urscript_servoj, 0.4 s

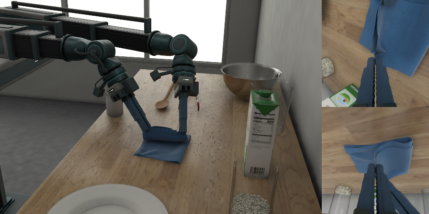R joints 9 63 63 -9 -53 14, 708 -307 57, 57 -21 -79, 35 94 0, 3. L joints -24 201 204 33 -70 36, 812 -301 56, 10 -60 -79, -27 75 -60, 2. Torso joints 667. Camera 916 -1172 488, -17 91 -39, 98 19 1
servoj([0.1621, 0.063, 0.063, -0.1491, -0.9243, 0.2468]) # right
rq_move(247) # right
servoj([-0.4185, 0.201, 0.204, 0.5699, -1.2265, 0.6216]) # left
rq_move(248) # left
set_torso([0.667])

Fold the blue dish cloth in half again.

servoj([0.1616, 0.066, 0.066, -0.1699, -0.9510, 0.2690]) # right
rq_move(255) # right
servoj([-0.4255, 0.203, 0.206, 0.5527, -1.2326, 0.6525]) # left
rq_move(254) # left
